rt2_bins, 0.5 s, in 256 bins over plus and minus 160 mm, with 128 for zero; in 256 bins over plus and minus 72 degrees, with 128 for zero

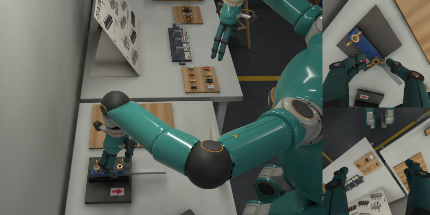R 368 -53 242, 0 0 -100, 0 100 0, 126, tips 0 -75 146, 12 74 147, -12 74 147. L 480 426 74, 0 0 -100, -20 -98 0, 44, tips 0 31 145, 12 -30 147, -12 -30 146. Camera 79 996 971, 32 -65 -69, -88 -47 3

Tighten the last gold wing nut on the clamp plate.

0 128 128 128 128 128 128 0 128 128 128 128 128 128 128 128 128 129 128 128 128 128 233 165 128 128 128 128 128 128 128 128 128
